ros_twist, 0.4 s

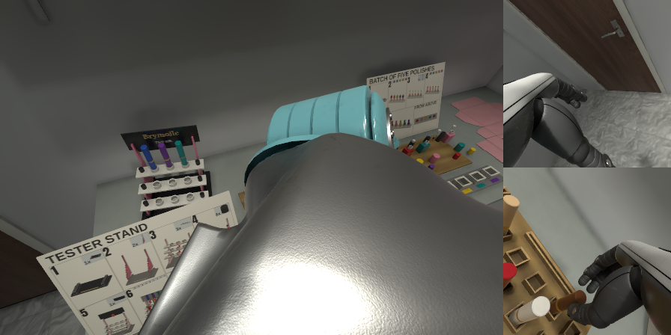R -53 -705 103, -3 -4 -100, 82 -58 0, 29, tips 15 25 124, 21 69 125, 4 69 125. L 443 235 552, 0 0 -100, -100 0 0, 96, tips 15 12 123, 21 -106 124, 4 -106 125. Base. Head -71 50. Camera 47 -73 750, 21 -61 -76, -95 -32 0

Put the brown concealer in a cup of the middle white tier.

right_twist: {linear: {x: 0.000, y: 0.002, z: -0.025}, angular: {x: 0.00, y: 0.00, z: 0.00}}
right_gripper: {position: 0.029}
right_thumb: {thumb_x: 0.000, thumb_y: 0.000, thumb_z: 0.000}
right_index: {index_x: 0.000, index_y: 0.000, index_z: 0.000}
right_middle: {middle_x: 0.000, middle_y: 0.000, middle_z: 0.000}
left_twist: {linear: {x: 0.000, y: 0.000, z: 0.000}, angular: {x: 0.00, y: 0.00, z: 0.00}}
left_gripper: {position: 0.096}
left_thumb: {thumb_x: 0.000, thumb_y: 0.000, thumb_z: 0.000}
left_index: {index_x: 0.000, index_y: 0.000, index_z: 0.000}
left_middle: {middle_x: 0.000, middle_y: 0.000, middle_z: 0.000}
cmd_vel: {linear: {x: 0.000, y: 0.000}, angular: {z: 0.000}}
head: {pan: 0.00, tilt: 0.00}
